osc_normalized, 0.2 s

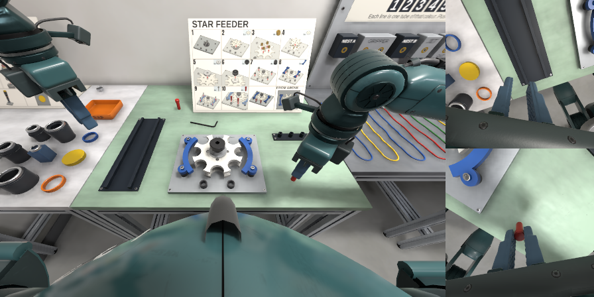R 310 -178 67, 2 2 -100, 76 -65 0, 15. L 372 290 161, -1 -1 -100, -57 -82 1, 22. Base. Head 0 49. Camera 107 0 371, 66 0 -75, 0 -100 0

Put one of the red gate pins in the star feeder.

[-0.015, 0.223, 0.088, -0.011, 0.012, 0.000, 0.85, 0.000, 0.000, 0.000, 0.000, 0.000, 0.000, 0.59, 0.000, 0.000, 0.000, 0.000, 0.000]
